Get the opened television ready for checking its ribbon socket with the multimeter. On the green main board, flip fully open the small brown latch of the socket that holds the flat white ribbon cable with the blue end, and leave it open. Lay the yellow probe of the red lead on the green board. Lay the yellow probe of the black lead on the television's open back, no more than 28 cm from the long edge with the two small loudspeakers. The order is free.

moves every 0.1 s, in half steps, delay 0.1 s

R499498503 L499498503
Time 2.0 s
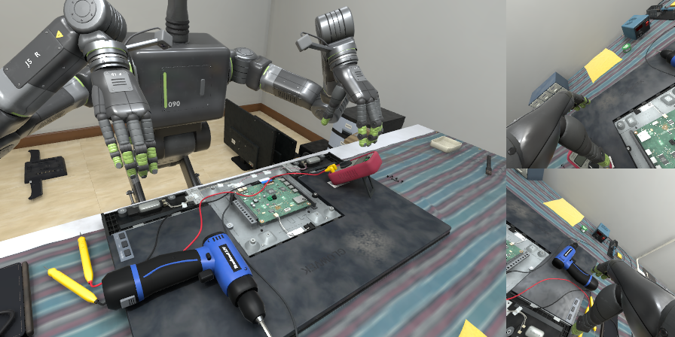C531 R456563361499600500555500417096t515488623i521606624m504606625r487607622l472604602e383563364 L557561397500600500445500583096t515512623i521394624m504394625r487393622l472396602e568569467

Lm500502500
Li498500500m500519499r500511501l500502501
Li496500500m500544485r500542494l502524507
Li495500500m502554462r502563467l506554496
Lm502540457r503550448l507560468
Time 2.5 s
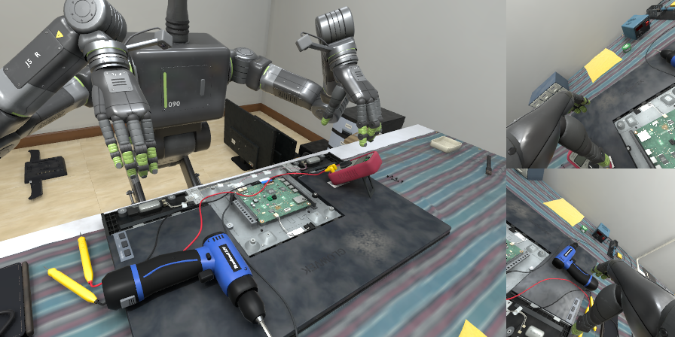C531 R456563361499600500555500417096t515488623i521606624m504606625r487607622l472604602e383563364 L557561397500600500445500583091t515512623i519394624m504418622r487411622l472403606e568569467

Li498500500m502516470l505537455
Ll501510466
Lm500501494l500500486
Li500501500m500500496r500499495l500499494
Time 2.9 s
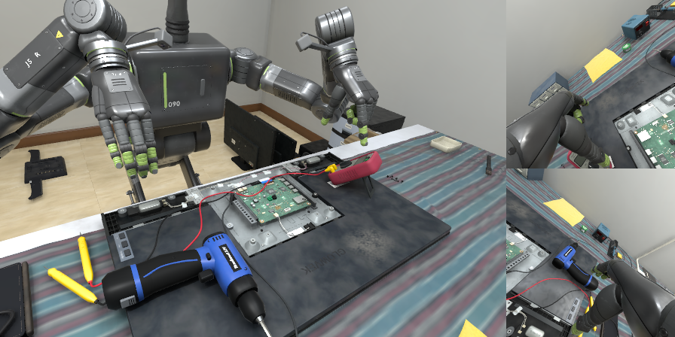C531 R456563361499600500555500417096t515488623i521606624m504606625r487607622l472604602e383563364 L557561397500600500445500583072t515512623i515395624m506456579r490461571l479462566e568569467

L495498503t500496501i500504501m500500497
L487500505t500482504i500517504m500500497r500500496l501500497e502498504
L477504507t500496501i500503501m500500499r500500499l500500499e503496505
L472506508i500499500e505494504
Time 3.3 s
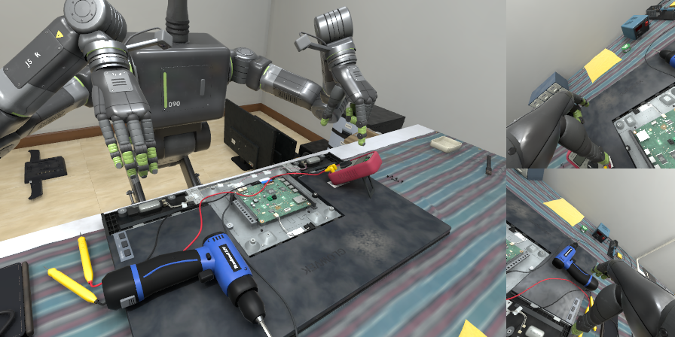C531 R456563361499600500555500417096t515488623i521606624m504606625r487607622l472604602e383563364 L556561397500600500445500583063t515506625i515401626m506456574r490460566l479461560e568568467

L467508506t500502499i500497499e503496501
L465508507t500489502i500511502m500500499r500499499l500500499e500496500
L463510508t500499500i500501500m500500501r500499500l501500500e500496500
L463512510t500498499i500501499m500500501e501496502
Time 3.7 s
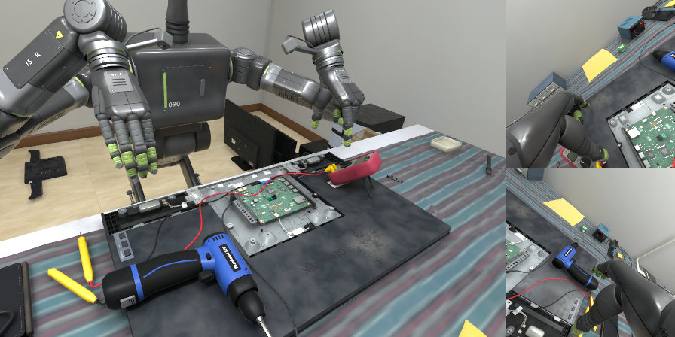C531 R456563361499600500555500417096t515488623i521606624m504606625r487607622l472604602e383563364 L550563398500600500445500583057t515502625i515405627m506456574r490460566l478461559e569567468

L462516509t500496498i500504498r500500501l500500501e504494503
L463516506t500499500i500501500e504488503
L461520507t500484500i500516500m500500497r500500498l500499498e505488504
L460520509t500497500i500503500m500501500r499500500l501500500e505486504
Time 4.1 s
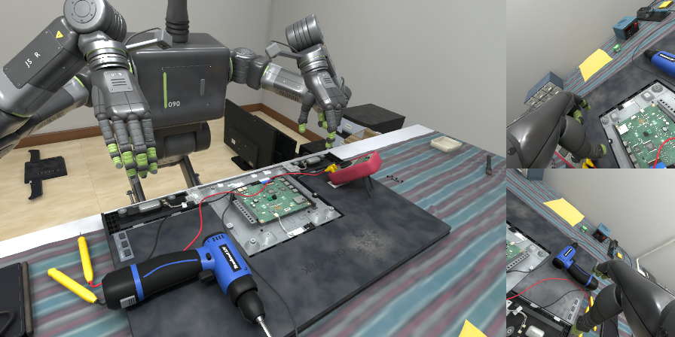C531 R456563361499600500555500417096t515488623i521606624m504606625r487607622l472604602e383563364 L542567399500600500445500583050t515498625i515409626m506456575r490460566l479461560e569566468

L461522511t500493499i500506499l500500501e505486504
L462524509t500500499i500501499m500500501r500500501l500500501e504486503
L463526508t500493500i500508500e504486503
L466530508t500496500i500505500e502486504
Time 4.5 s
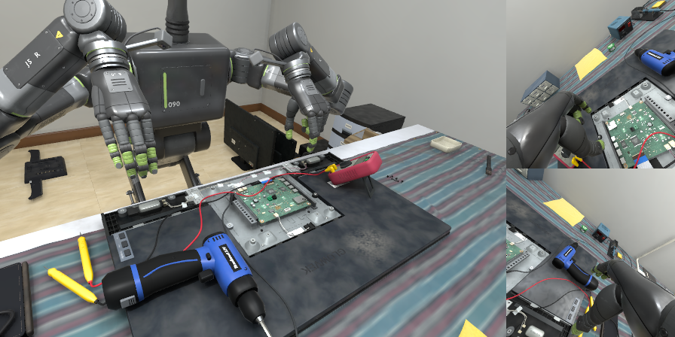C531 R456563361499600500555500417096t515488623i521606624m504606625r487607622l472604602e384563364 L533571401501600500445501583037t515490624i515417625m506457574r490460566l478461560e570563469

L469530509t500491500i500505500e503486505
L471530508t500496500i500505500e502486504
L472534508t500497500i500505500e503488501
L474534507t500497500i500505500e502486499
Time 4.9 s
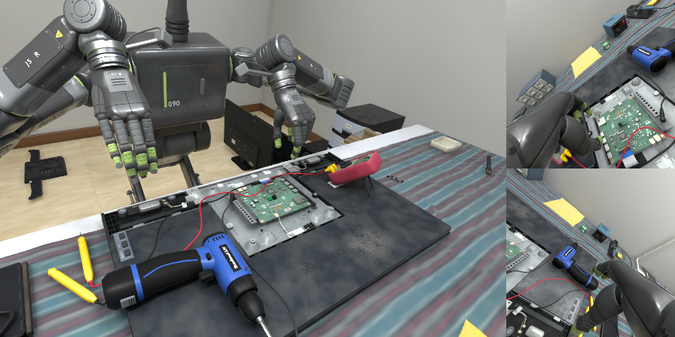C531 R456563361499600500555500417096t515488623i521606624m504606625r487607622l472604602e383563364 L527578402501600500445500583027t515482624i515424626m506456574r490460566l479461560e570560470

L476534506t500496500i500506500e502486499
R501496502 L479532507t500496500e500484500
L483532506t500495500i500505500e500494500
L485532506t500495500e499506498
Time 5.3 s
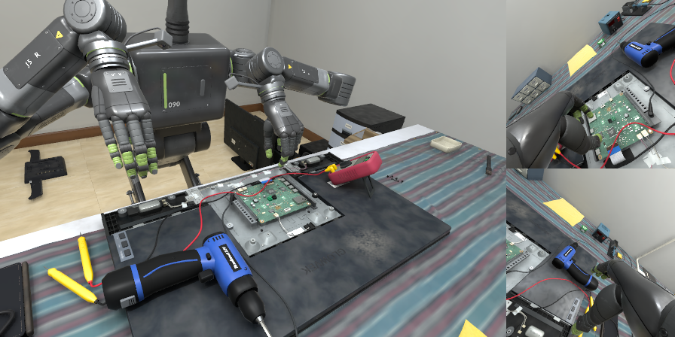C531 R456563361499600500555500417096t515488623i521606624m504606625r487607622l472604602e384563364 L522586403500600500445500583020t515479625i516431626m506456574r490460566l479461560e571557469

L488530504t499495500i499503500
L488528504t500494498i500507498
L488526504t501483495i502518494m500500498r500500498l500500498
L488524504t500498500i499500500m500500501r500501500l501500500
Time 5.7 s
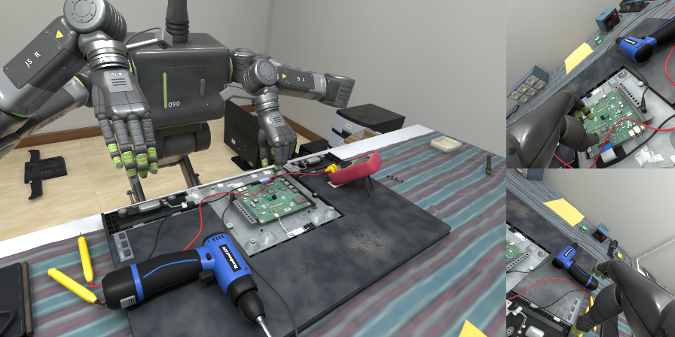C531 R456563361499600500555500417096t515488623i521606624m504606625r487607622l472604602e384563364 L519593403500600500445500583011t515472624i515436625m506456574r490460566l479461560e570559469

L493514504t500496499i500503499m500500499r500500499l501500500
Lt501488496i502511496m500500497r500499498l500500498
Lt500505502i499495502m500500501r500500501l500500501
Lm500500502
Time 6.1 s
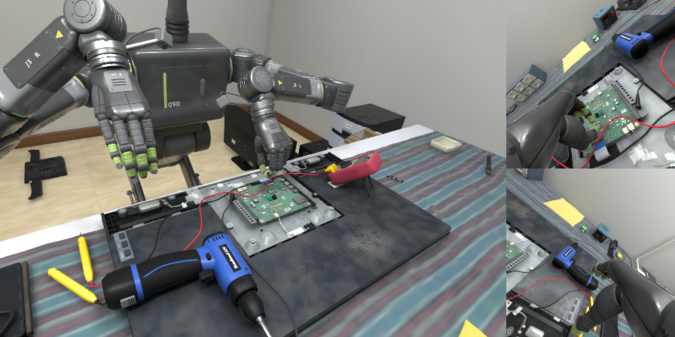C531 R456563361499600500555500417096t515488623i521606624m504606625r487607622l472604602e384563364 L517596404500600500445500583000t516462621i517446622m506456572r490460565l479461558e570561468

Lt499510503i498489503
hold
hold
hold
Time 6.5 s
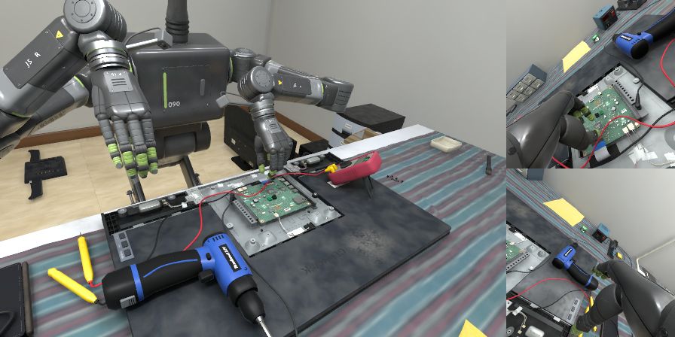C531 R456563361499600500555500417096t515488623i521606624m504606625r487607622l472604602e384563364 L517596404500600500445500583009t515471624i515437625m506456574r490460566l479461560e570561468

L502496504
hold
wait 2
L498504501
L496512500
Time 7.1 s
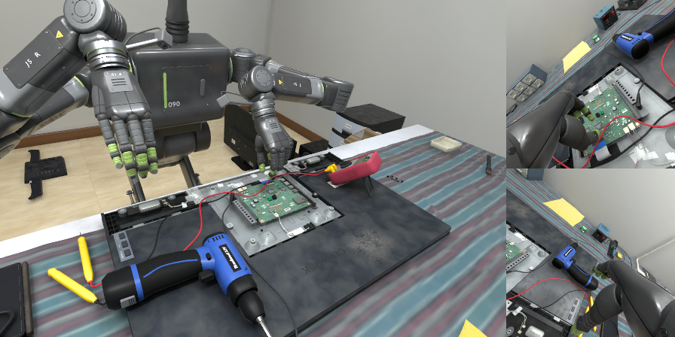C531 R456563361499600500555500417096t515488623i521606624m504606625r487607622l472604602e384563364 L518596404500600500445500583009t515471624i515436625m506456574r490460566l479461560e570561468

L498518501
L501520502t500499500
L502522504
L502524504
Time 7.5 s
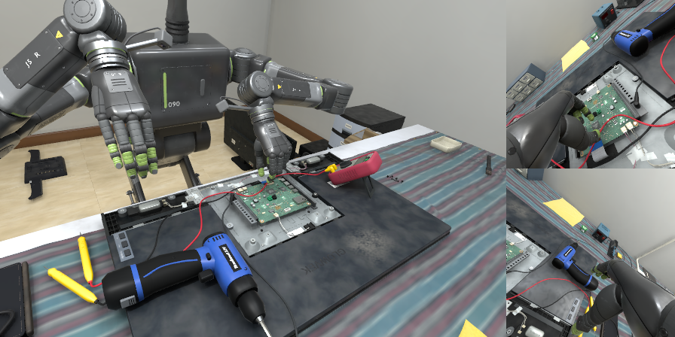C531 R456563361499600500555500417096t515488623i521606624m504606625r487607622l472604602e384563364 L517600404500600500445500583009t515471625i515436625m506456574r490460566l479461560e570563468

L499524503
L499522503i500501500
L499518503i500501500
L499514503i500500499
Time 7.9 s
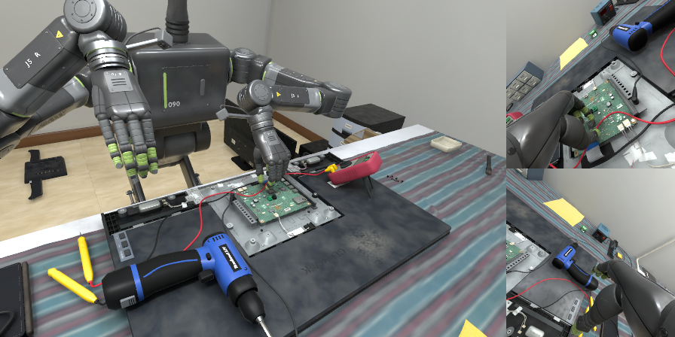C531 R456563361499600500555500417096t515488623i521606624m504606625r487607622l472604602e384563364 L517605404500600500445500583008t515470625i515437625m506456574r490460566l479461560e570566469

L499508503i500499500
Li500499500
hold
Lt500497500i500502500
Lt500494500i500504500
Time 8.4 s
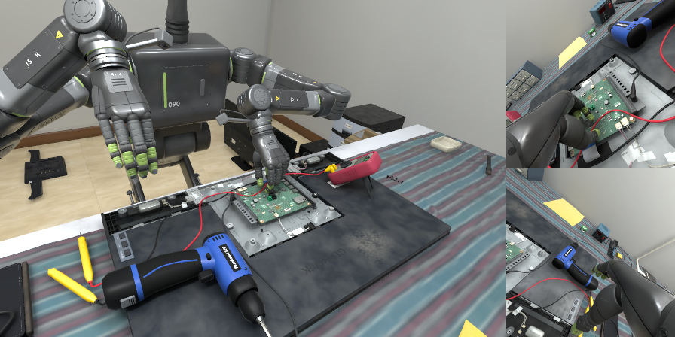C531 R456563361499600500555500417096t515488623i521606624m504606625r487607622l472604602e384563364 L517607404500600500445500583008t515470625i515437625m506456574r490460566l479461560e570568470

hold
Lt500495500i500504500
Lt500495500i500504500
Lt500495500i501504500
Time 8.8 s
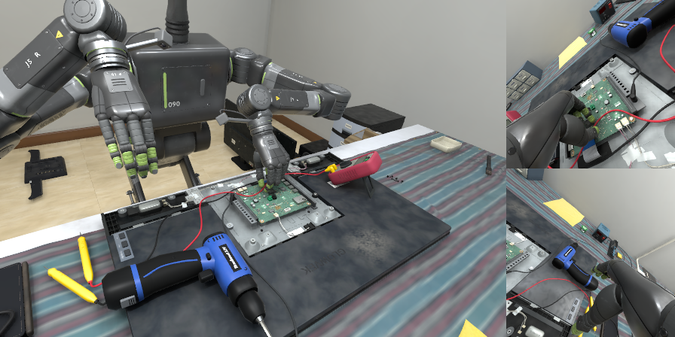C531 R456563361499600500555500417096t515488623i521606624m504606625r487607622l472604602e384563364 L517607404500600500445500583001t515464625i516441625m506456574r490460566l479461560e570568470

Lt500495500i501505500
Lt500494500i501505500
Lt500493500i500505500
Li500506499
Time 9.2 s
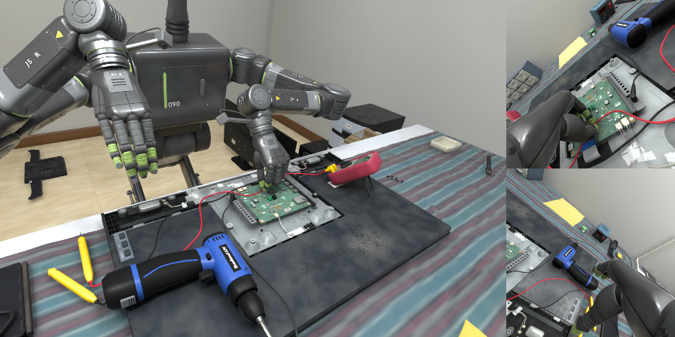C531 R456563361499600500555500417096t515488623i521606624m504606625r487607622l472604602e384563364 L517607404500600500445500583000t515460625i516445626m506456574r490460566l479461560e570568470

Lt500494499i501507498
Lt501491497i501506498
Lt501487496i502510497m500500498r500499498l500500498
Lt501482494i502514495m500500497r500500497
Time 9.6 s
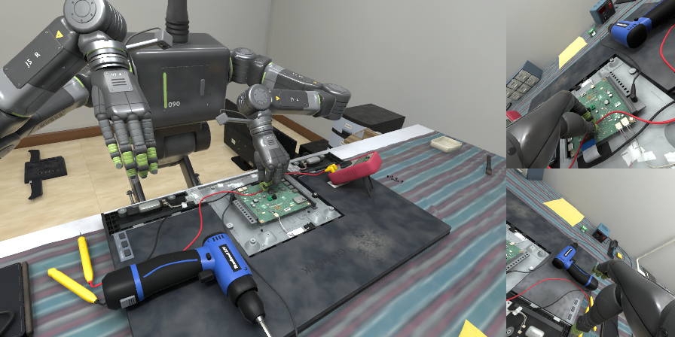C531 R456563361499600500555500417096t515488623i521606624m504606625r487607622l472604602e384563364 L517607404500600500445500583000t515459626i516446626m506456574r490460566l479461560e570568470

Li502515494m500500497r500500497l501500497
Lm500500497r500500497
Lm500500497r500500497l501499497
Lt502485495m500500497r500500497
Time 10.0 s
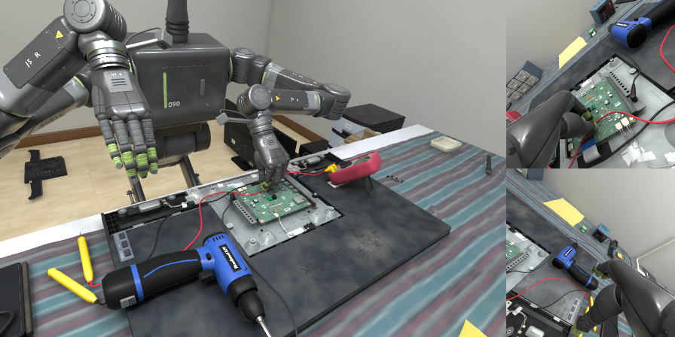C531 R456563361499600500555500417096t515488623i521606624m504606625r487607622l472604602e384563364 L517607404500600500445500583000t514455625i516447626m506456571r490460563l479461557e570568470

Lm500500497r500500497l500500498
Lm500500497r500500497l500500498
L501498502t502487496i502513496m500500499r500500499
L503498501t501495498i501507498m500500502r500500502l500500502
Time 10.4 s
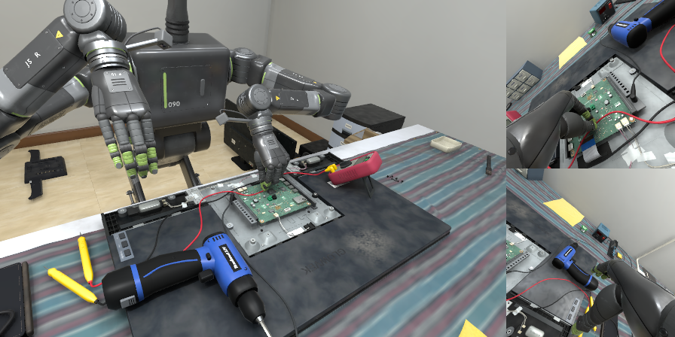C531 R456563361499600500555500417096t515488623i521606624m504606625r487607622l472604602e384563364 L517607404500600500445500583000t514455625i516446626m506456567r491460559l479460554e569568470

Lt501504499i500500499m500501505r500500504l500501504
Lt501508499i500497499m500499504r500501504l500501503
L503498501t501506498i499495500m500500505r500500502l500500502
L504498500t501503499r500500502l500500502
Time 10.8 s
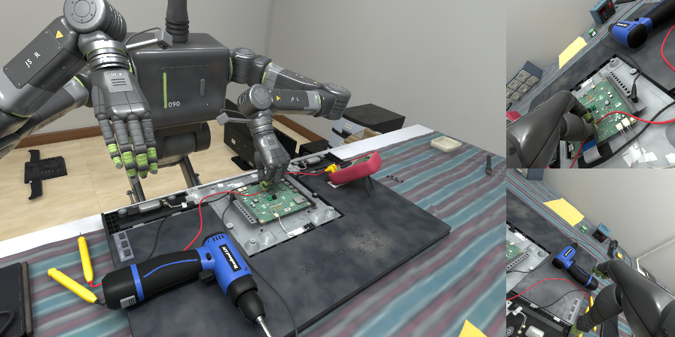C531 R456563361499600500555500417096t515488623i521606624m504606625r487607622l472604602e384563364 L518607404500600500445500583000t514461625i516447626m506456571r491460563l479461557e570568470

L506498499t500501500m500500502
L506496499m500500501r500500502l500500502
L508496498
L508496498r499499501
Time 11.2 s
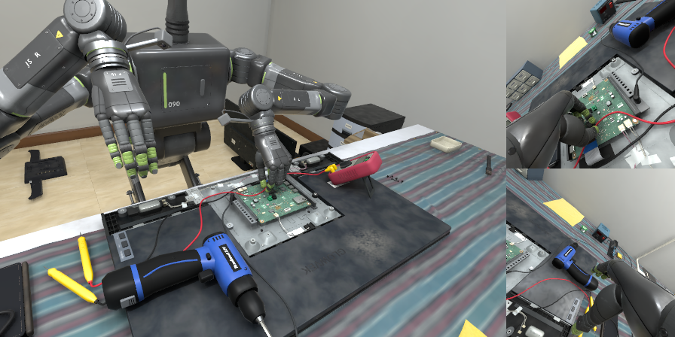C531 R456563361499600500555500417096t515488623i521606624m504606625r487607622l472604602e384563364 L519607403500600500445500583000t515464624i516443626m506456574r491461565l478461559e570567470

L509496500
L511498503
L512500505
L512500505
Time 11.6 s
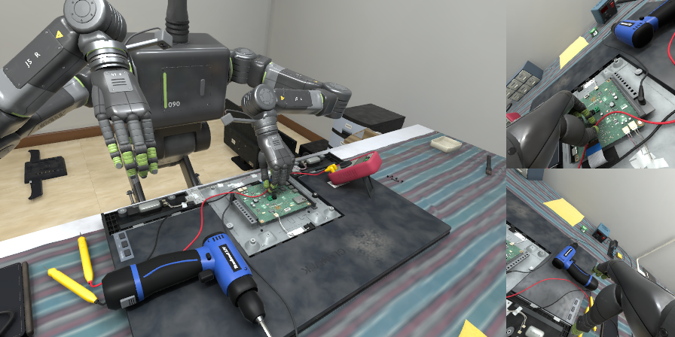C531 R456563361499600500555500417096t515488623i521606624m504606625r487607622l472604602e384563364 L521607403500600500445500583000t515464624i516443626m506456574r490460566l478461560e571567472

L511498503
L512498505e506492511
L511498508
L509498509
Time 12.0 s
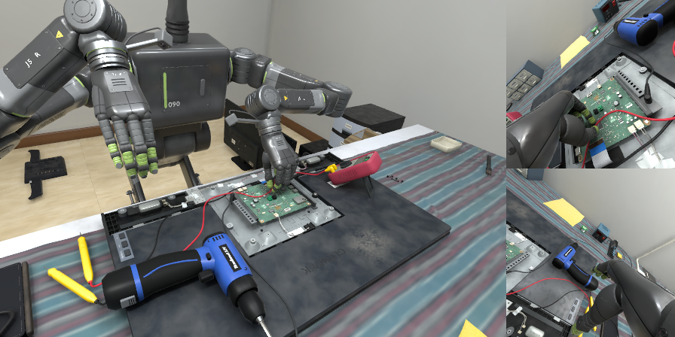C531 R456563361499600500555500417096t515488623i521606624m504606625r487607622l472604602e384563364 L523607403500600500445500583000t515464624i516443626m506456574r490460566l478461560e572567474

L509498509
L510498506
L507498505
L504498503
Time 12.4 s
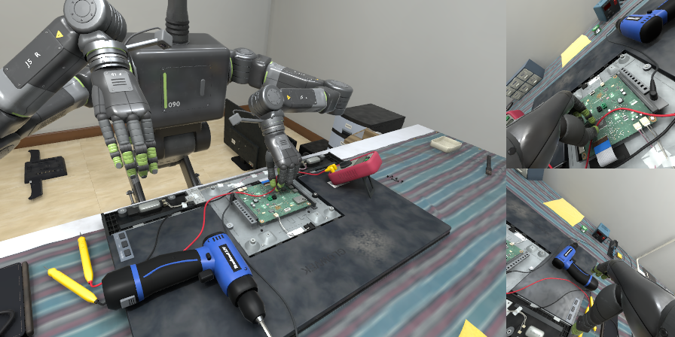C531 R456563361499600500555500417096t515488623i521606624m504606625r487607622l472604602e384563364 L525607405500600500445500583000t515464624i516443626m506456574r490460566l478461560e573566477

hold
hold
L501496502499500498500
L501492502t500501500i500499500
L499490503497500499500
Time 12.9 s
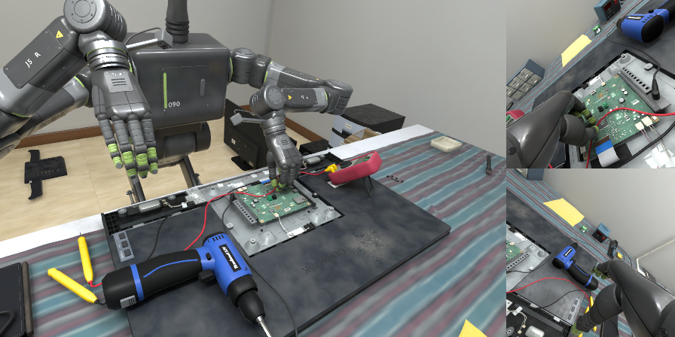C531 R456563361499600500555500417096t515488623i521606624m504606625r487607622l472604602e384563364 L526607405501600500445500583000t515464624i516443626m506456574r490460566l478461560e573566477

L499488503497500499500t500502500i500498500
L499490503496500497500
L499490503t500502500i500497500
L497492504496500497500t500503500i499497500
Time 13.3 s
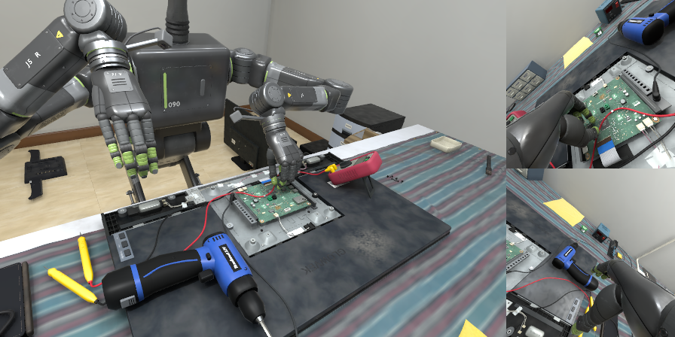C531 R456563361499600500555500417096t515488623i521606624m504606625r487607622l472604602e384563364 L526605405502600498445503583002t515465624i516441626m506456575r490460566l478461560e573565477

L497492504t500502500
L498494505496500497500t500506500i499494500
L497494506496500497500t500502500i500498500
L497496506496500497500t500506500i500493500
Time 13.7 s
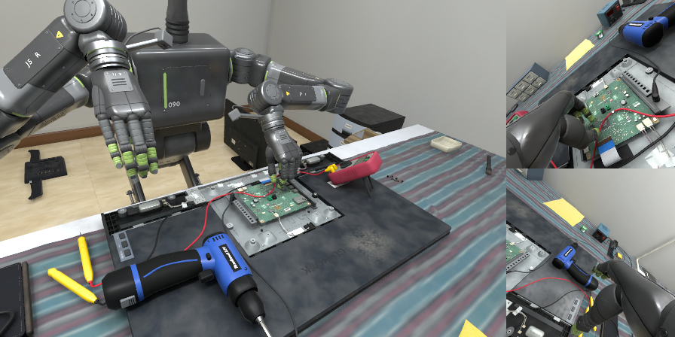C531 R456563361499600500555500417096t515488623i521606624m504606625r487607622l472604602e384563364 L526604405503600496445505583007t515469624i515438626m506456575r490460566l478461560e573565477

L495496507496500497500t500502500i500498500
L496498509496500497500t500507500i499493500
L496498509496500497500t500502500i499498500
L497500511495500498500t501506500i500494500
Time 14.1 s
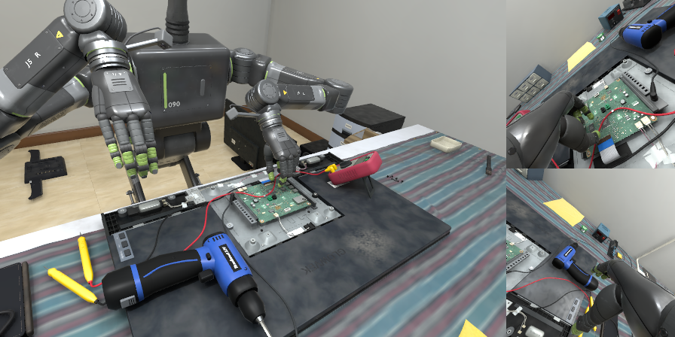C531 R456563361499600500555500417096t515488623i521606624m504606625r487607622l472604602e384563364 L525603406505600493445509583014t515474624i515433626m506456575r490460566l478461560e573565477

L494500510495500498500t500501500i500499500
L494502510t500505500i500495500
L496502509497500499500t500503500
L497504506499500498500
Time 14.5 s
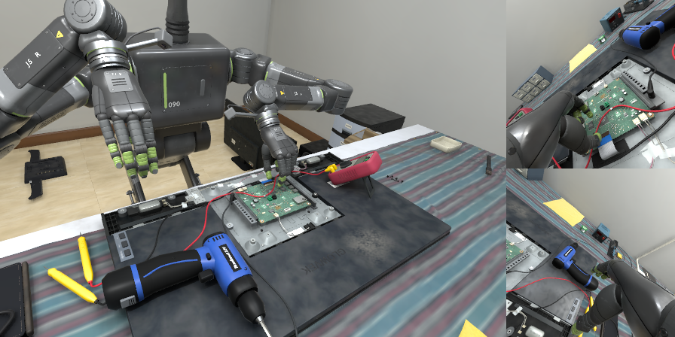C531 R456563361499600500555500417096t515488623i521606624m504606625r487607622l472604602e384563364 L524604408506599490445512583021t515478624i515429626m506456575r490460566l478461560e573566478

L497506504
L499506503
L499504503
L499502503
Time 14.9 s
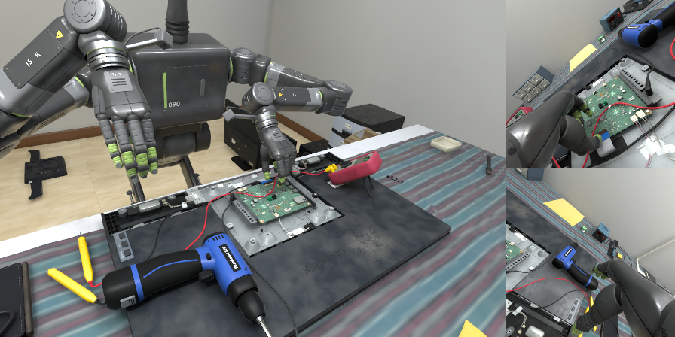C531 R456563361499600500555500417096t515488623i521606624m504606625r487607622l472604602e384563364 L523605408507599490445512583024t515480624i515425626m506456575r490460566l478461560e573567478

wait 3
L500502500
hold
Lt501501501
L501504502
L503504501
L503504501t501501500
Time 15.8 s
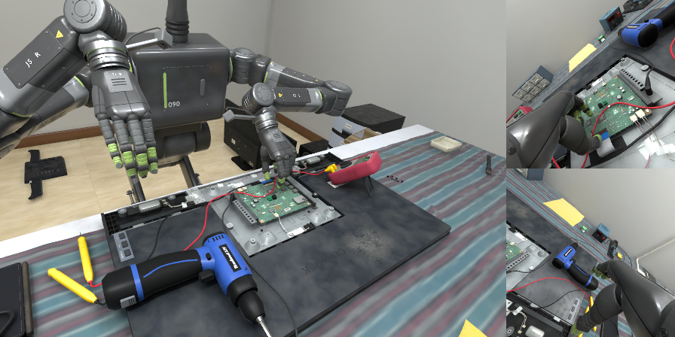C531 R456563361499600500555500417096t515488623i521606624m504606625r487607622l472604602e384563364 L523605408507599490445512583025t515480625i515425626m506456575r490460566l478461560e573567478

hold
hold
L501502502
hold
L501500502
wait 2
L500498504t500499500
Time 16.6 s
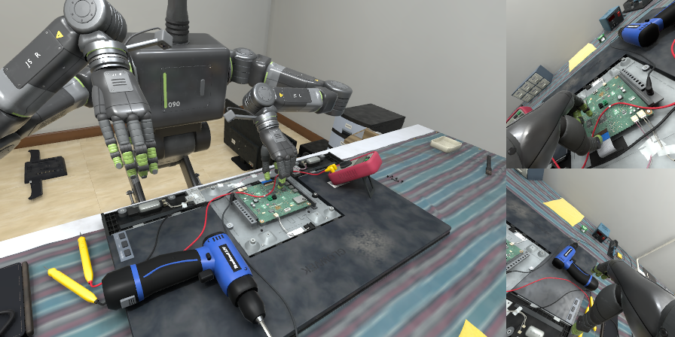C531 R456563361499600500555500417096t515488623i521606624m504606625r487607622l472604602e384563364 L524605408507599490445512583026t515482625i515425626m506456575r490460566l478461560e573567478

hold
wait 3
L500498500
hold
L498496501
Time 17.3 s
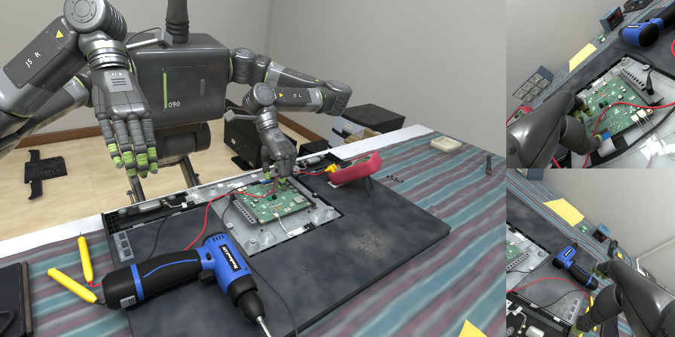C531 R456563361499600500555500417096t515488623i521606624m504606625r487607622l472604602e384563364 L524605408507599490445512583025t515481625i515425626m506456575r490460566l478461560e573567479

hold
hold
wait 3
L499496503
hold
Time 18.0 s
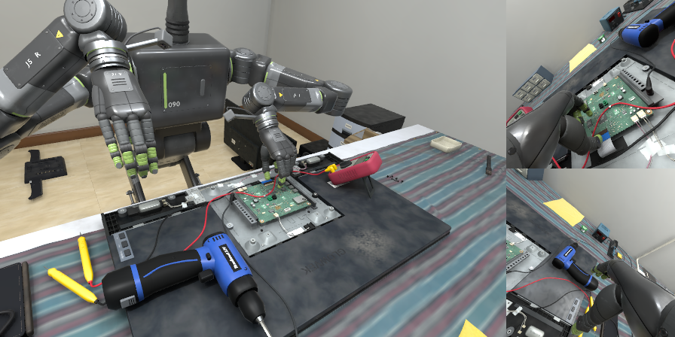C531 R456563361499600500555500417096t515488623i521606624m504606625r487607622l472604602e384563364 L524605408507599490445512583025t515481625i515425626m506456575r490460566l478461560e573567478

hold
L500496500
L502496499
L503498496
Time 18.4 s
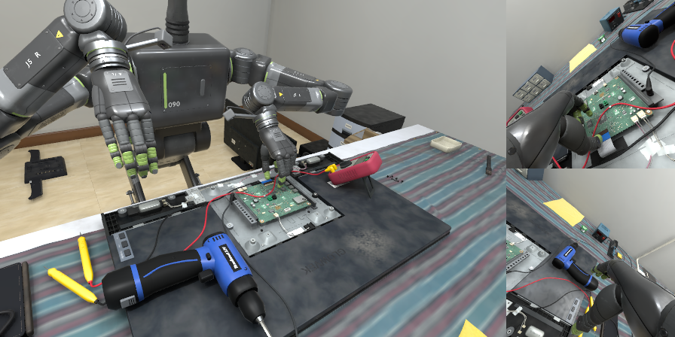C531 R456563361499600500555500417096t515488623i521606624m504606625r487607622l472604602e384563364 L524605408507599490445512583025t515481625i515425626m506456575r490460566l478461560e573567478

L503500496
L502500499
L503500501
L503500501
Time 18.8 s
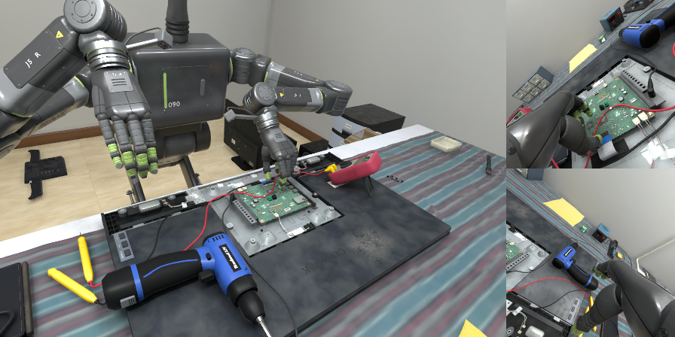C531 R456563361499600500555500417096t515488623i521606624m504606625r487607622l472604602e384563364 L524605407507599490445512583025t515481625i515425626m506456575r490460566l478461560e573567478

Le501494502
hold
hold
hold
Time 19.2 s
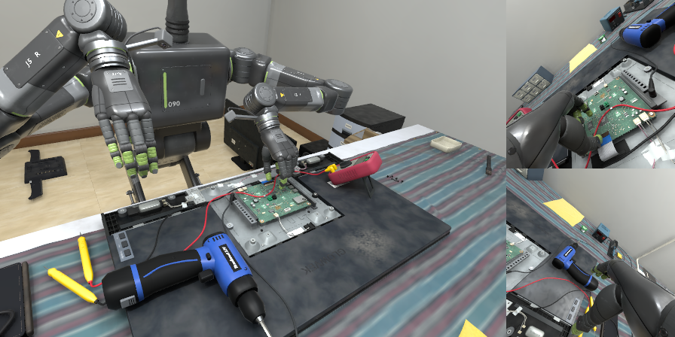C531 R456563361499600500555500417096t515488623i521606624m504606625r487607622l472604602e384563364 L525605407507599490445512583025t515481625i515425626m506456575r490460566l478461560e573566478

hold
L499498503497500499500
hold
L499498503496500497500
L499496503495500496500
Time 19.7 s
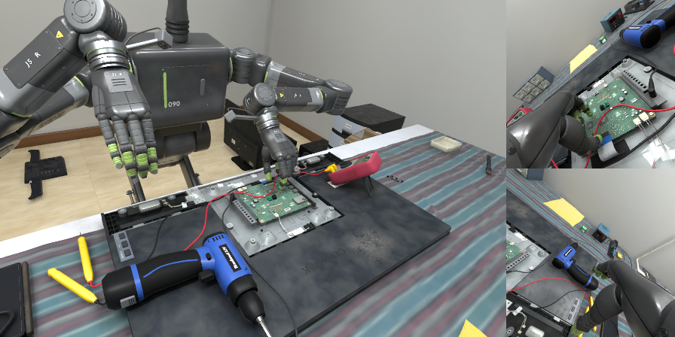C531 R456563361499600500555500417096t515488623i521606624m504606625r487607622l472604602e384563364 L525605407508599489445514583025t515481625i515425626m506456575r490460566l478461560e573567479

L498496501494500497500
L496496502494500497500
L497496504494500497500
L497496504494500497500
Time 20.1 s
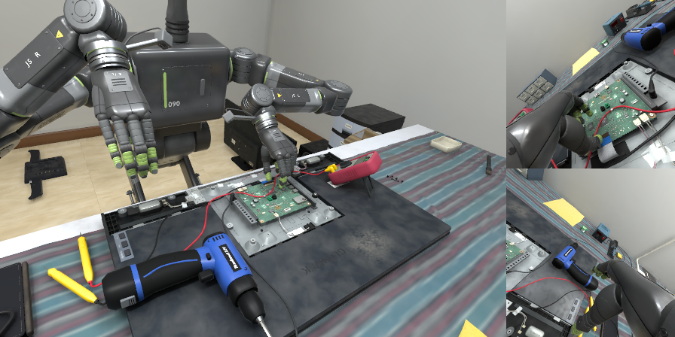C531 R456563361499600500555500417096t515488623i521606624m504606625r487607622l472604602e384563364 L524605407511598485446519582025t515481625i515425626m506456575r490460566l478461560e573567478

L499498503494500497500
L499500503495500496500
L501500502496500497500
L501498502496500497500
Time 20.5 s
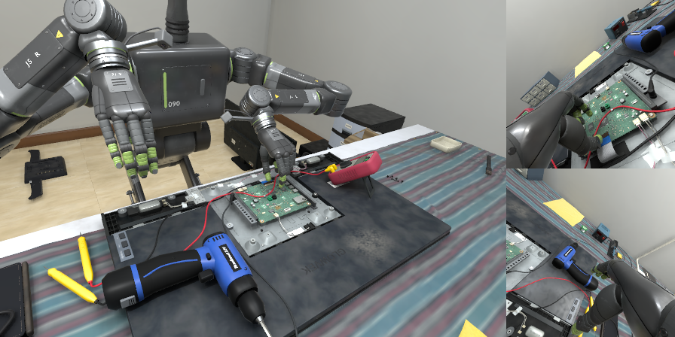C531 R456563361499600500555500417096t515488623i521606624m504606625r487607622l472604602e384563364 L524605407513597481446523581025t515481625i515425626m506456575r490460566l478461560e573568478

hold
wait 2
L500500500t499500500
L502500499
hold
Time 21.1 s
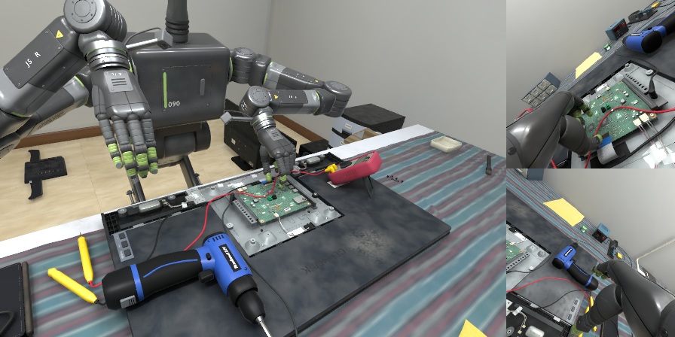C531 R456563361499600500555500417096t515488623i521606624m504606625r487607622l472604602e384563364 L524605407514597480447525581025t515481625i515425626m506456575r490460566l478461560e573568479

L502500499
hold
L503502501
hold
hold
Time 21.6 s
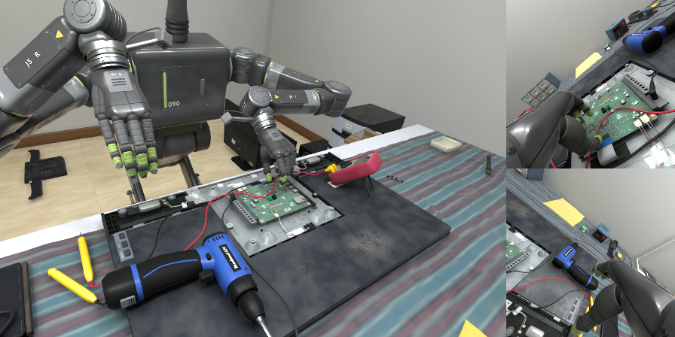C531 R456563361499600500555500417096t515488623i521606624m504606625r487607622l472604602e384563364 L525604407514597480446524581026t515482625i515425626m506456575r490460566l478461560e573568479

Lt500498500
hold
Lt500498499
hold
Lt499497499
L503500501
L501498502
hold
L502496499t499496500
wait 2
L501496502t499495500
hold
Lt499494500
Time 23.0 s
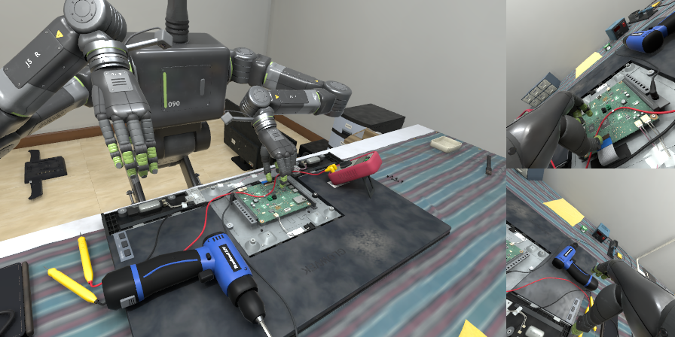C531 R456563361499600500555500417096t515488623i521606624m504606625r487607622l472604602e384563364 L525604407514597480446524581026t515482624i515425626m506456575r490460566l478461560e573568479

hold
hold
hold
L499498503t501501500
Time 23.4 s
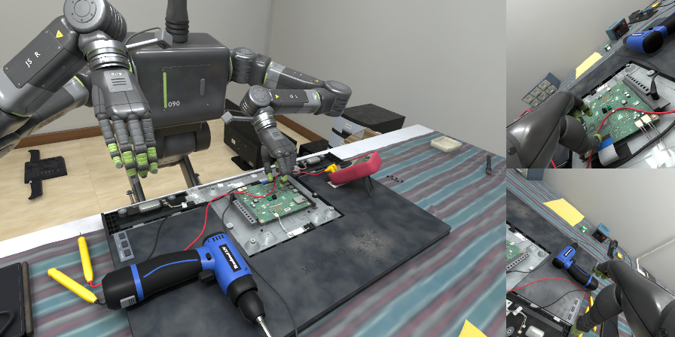C531 R456563361499600500555500417096t515488623i521606624m504606625r487607622l472604602e384563364 L525604407514597480446524581022t514478625i515425626m506456575r490460566l478461560e573568479

L497496504t501503500
L496496505
L496498505t500502500
L498500505
